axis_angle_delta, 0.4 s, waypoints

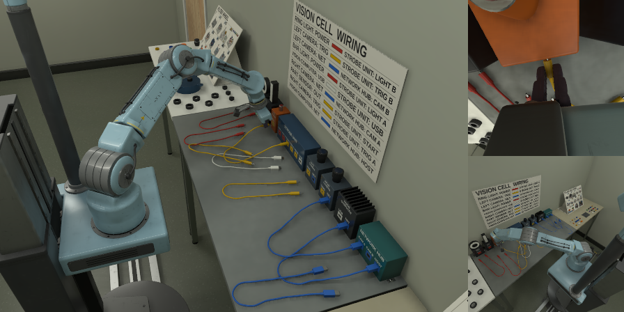R 645 367 40, 29 0 -96, 0 -100 0, 10. Base. Camera 164 -847 863, 22 76 -61, 96 -29 -1

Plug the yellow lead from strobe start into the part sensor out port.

position: 0.4 0.0 0.2; gripper: 0.0
